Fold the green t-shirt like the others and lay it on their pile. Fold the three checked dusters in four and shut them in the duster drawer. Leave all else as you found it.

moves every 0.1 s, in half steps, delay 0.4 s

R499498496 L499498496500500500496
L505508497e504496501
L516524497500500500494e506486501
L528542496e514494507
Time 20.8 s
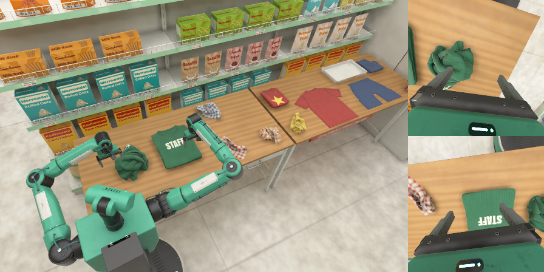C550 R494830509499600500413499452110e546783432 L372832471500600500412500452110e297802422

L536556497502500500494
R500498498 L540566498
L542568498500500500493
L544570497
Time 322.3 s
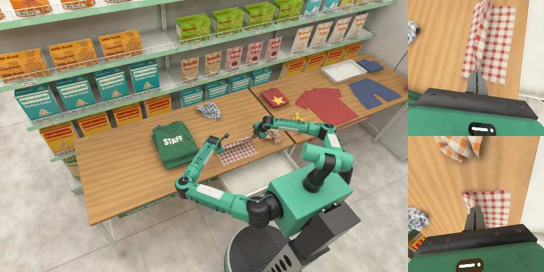C550 R603864552475595519541528413002e706805519 L543863524532584543541529414002e486807418

R513526473511500504500 L515526471511498506500
R513528475511502504500 L515530471509498506500
R511530475511502502500 L515532473508498509500
R507530476511502502500 L513532475506498511500
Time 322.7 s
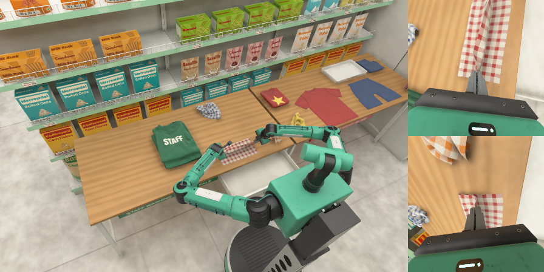C550 R606869547472592526540536416002e712808516 L545868519529582549540537416002e484809412

R507528482511500502500 L510528480506496509500e505518495
R507526486509500502500 L507526482505496507500e505518495
R504520491506502501500 L504520487503498505500e507522493
R503514493 L502514489501500504500e509522492
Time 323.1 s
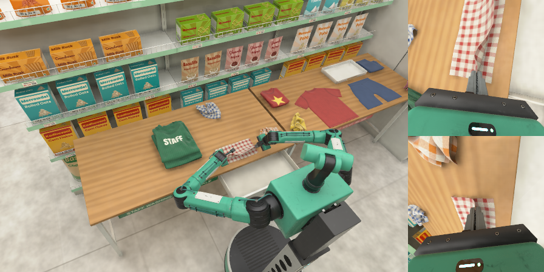C550 R608876541470589534539544419002e716812513 L549875512523580556538546420002e483814407

R501506496502500500500
R502502498 L502500498502500502500
hold
hold
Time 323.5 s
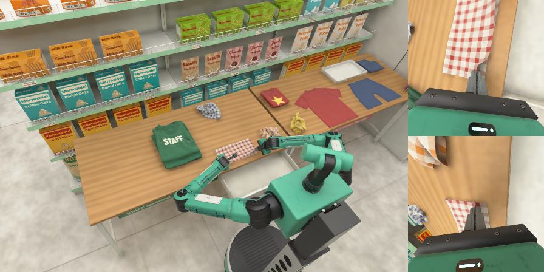C550 R609881538470587539537549421002e717816511 L550881509518579559537550422002e484819405

hold
hold
hold
R500498500 L500500500
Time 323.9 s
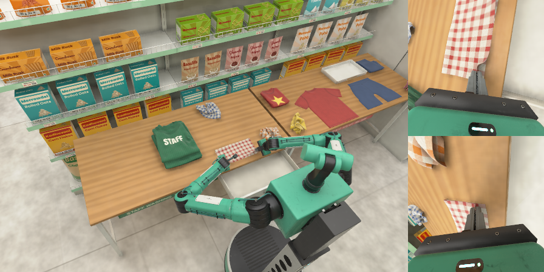C550 R609882538470587539538549421002e717816511 L550881509517579559537551422002e485820404

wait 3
R501496496500500500514 L503494495500500500512
R503492493500500500512 L503492493e503510495
hold
R503496495502500500505 L503496495500500500506
R506490489 L506488489
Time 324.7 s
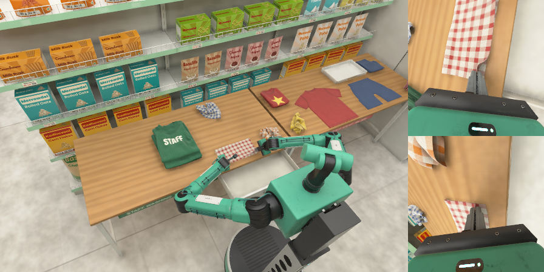C550 R609882538470587539538549421002e717816511 L550881509517579559537551422002e485820404

R510480478500500500510 L510478480500500500510e498506488
R514458467 L514458467e495502483
R517446462 L517448462e494502479
R511460473 L513462473e498502488
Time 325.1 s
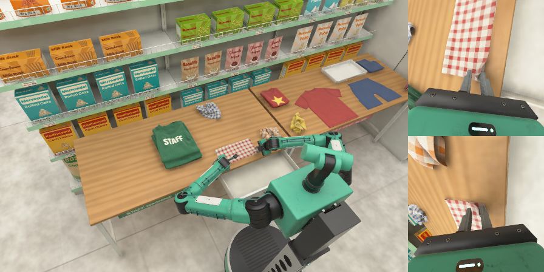C550 R610881537470587540538549422020e718816511 L550880508517579559537551422020e485822403

hold
hold
hold
hold
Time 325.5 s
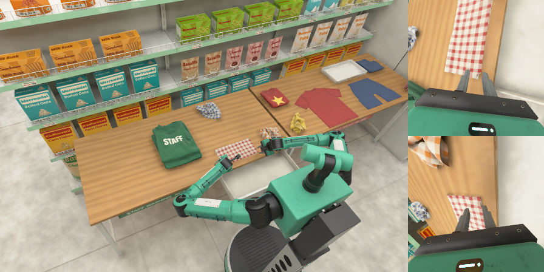C550 R613873531470587540538549422030e721813511 L553872502517579559537551422030e484822399

hold
hold
R502498498 L500496498
hold
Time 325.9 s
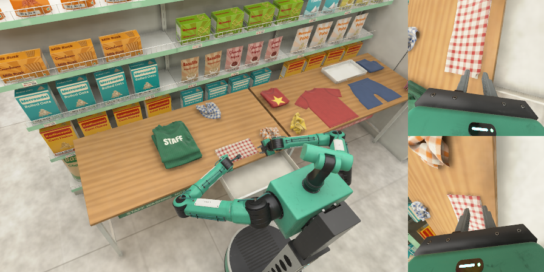C550 R613872531470587540538549421030e722813511 L554872502517579559537550422030e484822399

L502498498
hold
hold
R501492504499494496500 L498500500495504503500
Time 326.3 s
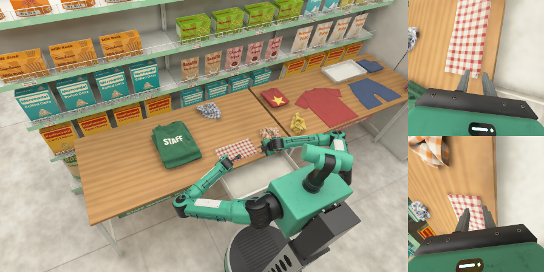C550 R613872530470587540538549421030e722813511 L554871502517579559537550422030e484822399

R500488512498488492504 L496502503489510508505
R498484519498484488500 L495502507486518511500
R498482521497478484500 L496504509482522514500
R499480525496476482500 L494504509481522516500
R501482524496476482500 L493504505479522516500
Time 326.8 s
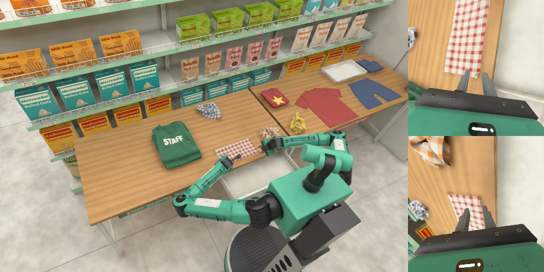C550 R613871531470587538541548422030e722812511 L553871502517581557534549420030e484822399

R501484524496476482500 L493506504479524516500
R498484523496478482500e475472517 L493506505479524516500
R495486524497478484500 L495506503481522516500
R495488524499476484505 L494504501481522516500
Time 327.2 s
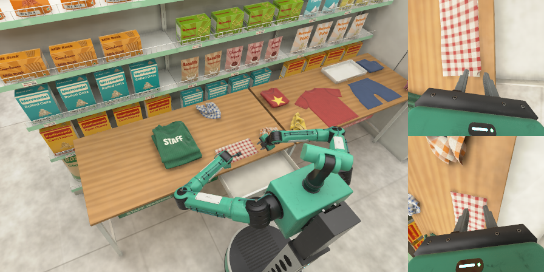C550 R613868536475591532558540429034e719807514 L552873504516589543516541410035e485817407

R495492524498476482500 L494504499479524516500
R492492522496476482500 L496506499478522515500e519478545
R490496520495474485497 L496506499484518511500
R489498518496472489500 L495504497489514508500
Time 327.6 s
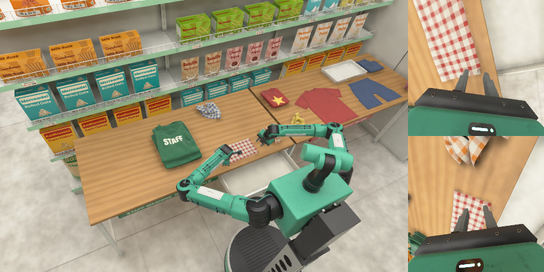C550 R612865542482595526574530440034e715801517 L550875505510596526496527404035e487813417

R489498518494470491500 L499506496493508505500
R487496519495468493500 L500506498495504503500
R487500519493466493500 L500506498496504501500
R487502519493466493500 L500506498496504501500
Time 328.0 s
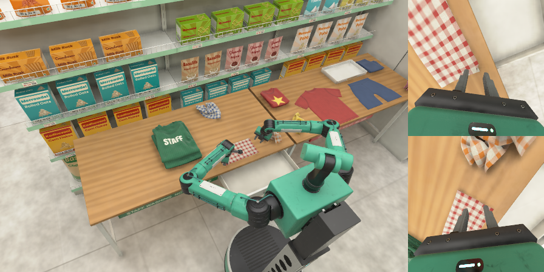C550 R610865547489597521586520453036e708798520 L549876505504599513480514403035e491809425

R485502517493468493504 L500506500496504501500
R485502517493468493500 L500506500498504500500
R485502517495468493500 L500508498498504502500
R485502517495468493500 L500508498496504503500
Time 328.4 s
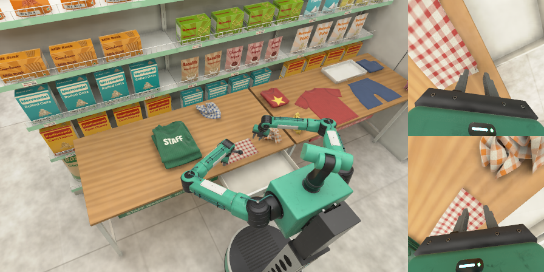C550 R608865552491599512597512477036e703797521 L549878505502600508474508404035e492808427

R485506517493466493500 L502508498496504501500
R483508518493466493500 L502508498496504501500
R483510518493468493500e450498504 L500508498496504501500
R483510516495468493500 L500508498496504501500
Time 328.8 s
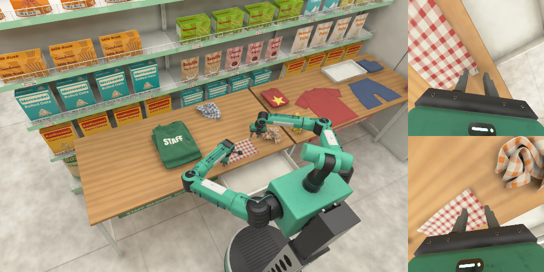C550 R604866556494600505600506500040e696797523 L549880505501600506471506404035e493809429

R485510515495470495500 L500508498498504500500
R488508513495474495500 L502506498498504500500
R493506507495482497500 L502504498
R495504503497488496500 L501502496
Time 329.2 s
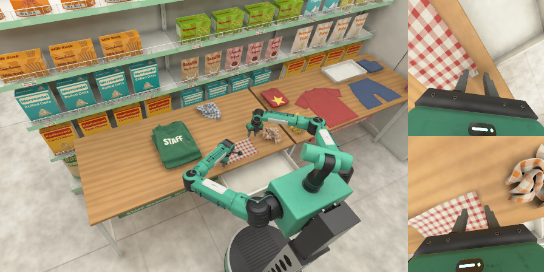C550 R601868560499600498597502525040e687797524 L549882505501600502468502405035e494810430

R498502500500494498500 L498502492498500502500
R498498498 L497500486
L495498485500500500500
L495498485
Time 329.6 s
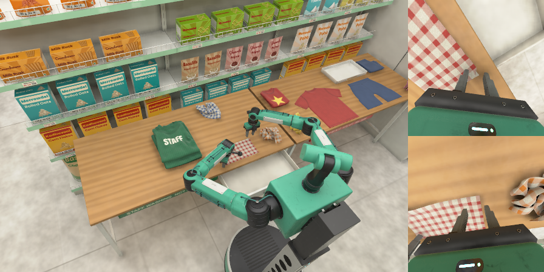C550 R598870563502600494592500540040e679798524 L549883505501600501466501406035e495811431

L495498485
L497500484
L495500485e495494493
L495500485
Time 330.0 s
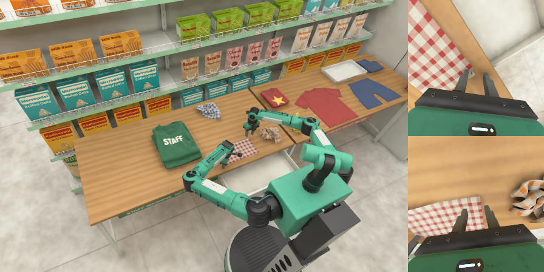C550 R598871563503600494590500543040e677798523 L548884503500600500466500406035e494811430

L495498485
L497500484
L497498484
L497498484
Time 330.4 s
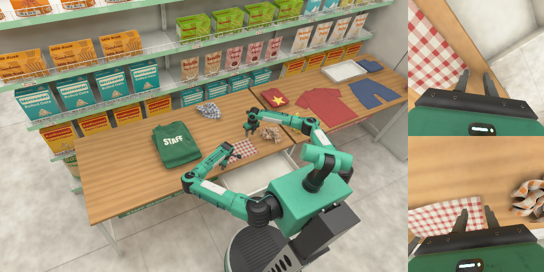C550 R598870563503600494590500543040e678798523 L547884500500600500466500406035e493810427

L498502488
R502498498 L499504496
hold
L502500500
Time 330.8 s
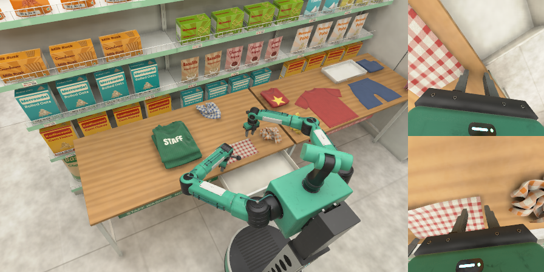C550 R598871563503600494590499543040e677798523 L546884497500600500466500406035e491810425

hold
hold
hold
L502478500500504500505
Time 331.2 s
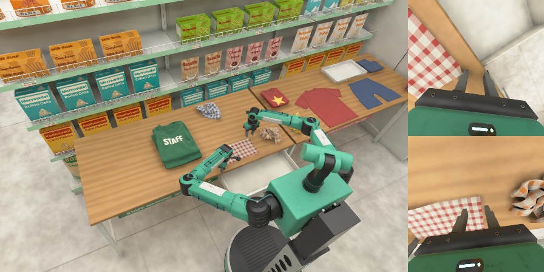C550 R598871563503600494590499543040e677798523 L546885496500600500466500406035e490810424

L507456503502508500503
L517442513502514502500
L531438522500520502500
L552446535500526502500e529474553
L566460542502528502500e541480561
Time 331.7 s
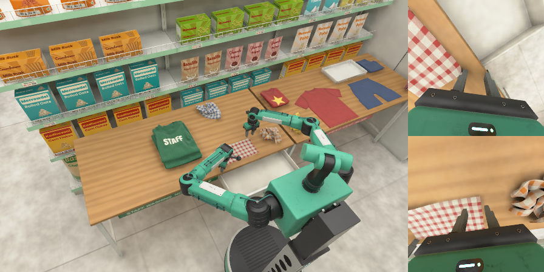C550 R598871563503600494590499543040e678798523 L546882497500600500465501407040e490810424

L575470546502526502500e552488565
L576478546502522502505e558494564
L578486545502522502500e562496563
L579490547502524502497
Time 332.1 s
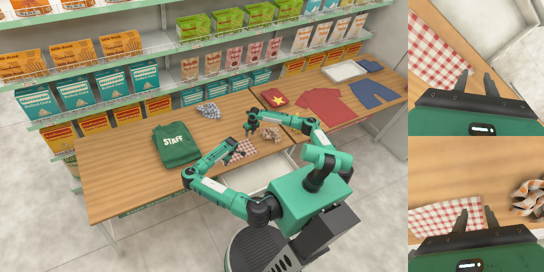C550 R598871563503600494590499543040e678798523 L554871502500600502450501413038e493804430

L579492549502526502500
L579494549502526502500
L579498549502524502500
L578500545502524502500e581496547
